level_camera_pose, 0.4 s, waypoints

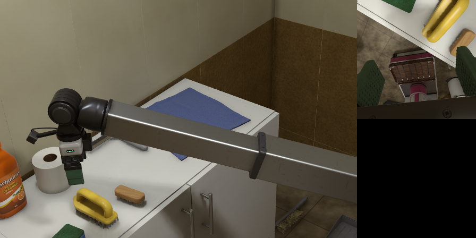R -317 926 1209, 0 100 0, -8 0 100, 94. Camera 1165, -3 55 84, 100 6 0
R421731552500600500492500600094

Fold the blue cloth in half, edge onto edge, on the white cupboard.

R430736569500600500506500600087
